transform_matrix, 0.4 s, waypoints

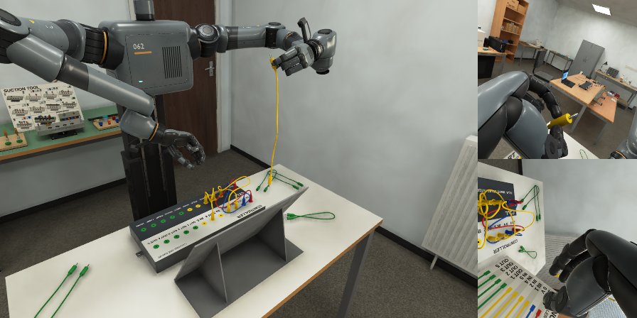R 389 -35 319, 70 24 -67, -33 94 0, 24, tips 17 27 123, 25 67 125, 6 67 125, -13 40 67. L 508 170 617, -47 -75 -46, -79 59 -17, 1, tips 17 -33 107, 25 -56 109, 6 -45 65, -13 -42 58. Base. Camera 1104 -448 763, -68 57 -46, 63 77 2
right matrix: -0.634 -0.328 0.700 0.389 -0.219 0.945 0.243 -0.035 -0.741 0.001 -0.671 0.319; gripper: 0.024; thumb: 0.017 0.027 0.123; index: 0.025 0.067 0.125; middle: 0.006 0.067 0.125; ring: -0.013 0.040 0.067
left matrix: -0.401 -0.788 -0.467 0.508 -0.284 0.592 -0.755 0.170 0.871 -0.170 -0.461 0.617; gripper: 0.001; thumb: 0.017 -0.033 0.107; index: 0.025 -0.056 0.109; middle: 0.006 -0.045 0.065; ring: -0.013 -0.042 0.058
base: 0.000 0.000 0.000

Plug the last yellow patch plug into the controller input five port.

right matrix: -0.634 -0.328 0.700 0.389 -0.219 0.945 0.244 -0.035 -0.741 0.001 -0.671 0.319; index: 0.026 0.067 0.125; ring: -0.013 0.041 0.067
left matrix: -0.432 -0.714 -0.552 0.507 -0.232 0.679 -0.697 0.077 0.872 -0.173 -0.458 0.645; gripper: 0.000; thumb: 0.018 -0.037 0.106; index: 0.025 -0.052 0.106
